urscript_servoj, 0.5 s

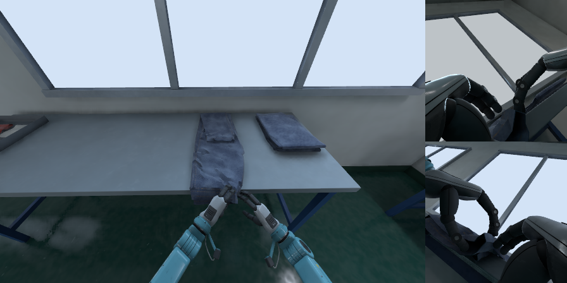R joints -5 14 -10 85 -36 42 49, 443 -127 -28, 66 58 -47, 39 26 88, 74, tips 15 2 125, 21 92 126, 4 92 125. L joints 2 -2 -30 84 -25 21 22, 458 -69 5, 68 -56 -47, -38 27 -88, 48, tips 15 -16 124, 21 -78 125, 4 -79 125. Torso joints 286. Base. Head 0 40. Camera 161 0 551, 77 0 -64, 0 -100 0
servoj([-0.0831, 0.2524, -0.1691, 1.4820, -0.6331, 0.7327, 0.8486]) # right
rq_move(57) # right
set_thumb([0.015, 0.002, 0.125]) # right
set_index([0.021, 0.092, 0.126]) # right
set_middle([0.004, 0.092, 0.125]) # right
servoj([0.0376, -0.0266, -0.5251, 1.4653, -0.4393, 0.3655, 0.3927]) # left
rq_move(129) # left
set_thumb([0.015, -0.016, 0.124]) # left
set_index([0.021, -0.078, 0.125]) # left
set_middle([0.004, -0.079, 0.125]) # left
set_torso([0.286])
set_base([0.000, 0.000, 0.0000])
set_head([-0.0004, 0.6985])

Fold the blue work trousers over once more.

set_index([0.021, 0.091, 0.126]) # right
set_middle([0.004, 0.091, 0.125]) # right
servoj([0.1035, -0.0059, -0.5580, 1.4452, -0.3391, 0.3314, 0.3455]) # left
rq_move(142) # left
set_thumb([0.016, -0.021, 0.124]) # left
set_index([0.021, -0.076, 0.125]) # left
set_middle([0.004, -0.077, 0.125]) # left
